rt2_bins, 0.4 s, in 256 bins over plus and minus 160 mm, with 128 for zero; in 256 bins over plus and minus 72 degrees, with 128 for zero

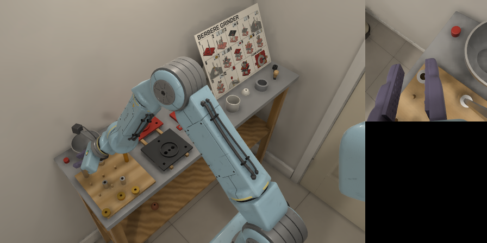R 656 195 913, 58 58 -57, 71 -71 -1, 27. Base. Camera 19 331 1705, 49 -46 -74, -69 -73 0

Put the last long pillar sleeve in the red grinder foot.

0 129 127 122 128 128 128 161 128 128 128
